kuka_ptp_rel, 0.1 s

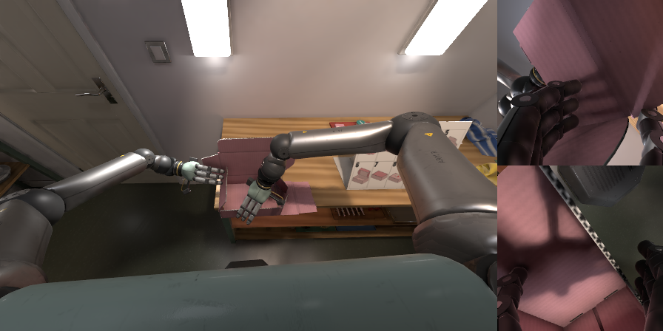R joints 80 31 -105 112 -60 -6 20, 394 -37 858, -11 27 -96, -83 51 24, 124, tips 0 -71 146, 23 71 147, 0 71 146, -23 72 146. L joints 54 46 -81 77 -42 62 -11, 484 87 941, -23 -97 -11, 57 -5 -82, 68, tips 0 77 144, 23 -8 146, 0 -9 147, -23 -7 146. Torso joints 784. Base. Head -4 54. Camera 126 -3 1502, 59 -4 -81, -7 -100 0

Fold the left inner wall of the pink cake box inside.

R: GRIP(126.1)
L: PTP_REL {A1 -0.36, A2 1.11, A3 1.37, A4 3.33, A5 0.01, A6 -4.81, A7 2.42}
L: GRIP(53.3)
L: SET_middle({middle_x 0.0, middle_y 1.1, middle_z -0.2})
L: SET_ring({ring_x 0.0, ring_y -2.1, ring_z 0.7})
